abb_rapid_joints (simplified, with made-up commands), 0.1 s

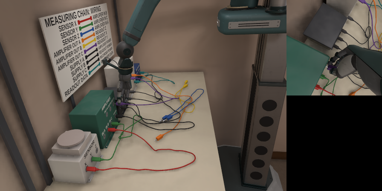R joints -35 72 74 27 132, 562 370 115, 15 65 -75, -4 -75 -66, 7, tips 9 37 123, 27 55 125, 3 61 125. Torso joints 849. Base. Camera 154 1159 567, 31 -84 -44, -95 -30 -9
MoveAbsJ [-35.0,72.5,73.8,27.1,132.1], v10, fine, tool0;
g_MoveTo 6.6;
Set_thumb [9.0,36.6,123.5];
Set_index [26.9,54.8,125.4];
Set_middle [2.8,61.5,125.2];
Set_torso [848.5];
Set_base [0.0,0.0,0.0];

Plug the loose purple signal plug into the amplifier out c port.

MoveAbsJ [-34.8,73.1,72.0,28.1,132.0], v80, fine, tool0;
g_MoveTo 0.0;
Set_thumb [19.8,72.1,105.0];
Set_index [19.7,38.3,117.7];
Set_middle [4.7,43.2,116.2];
Set_base [0.2,0.0,0.0];
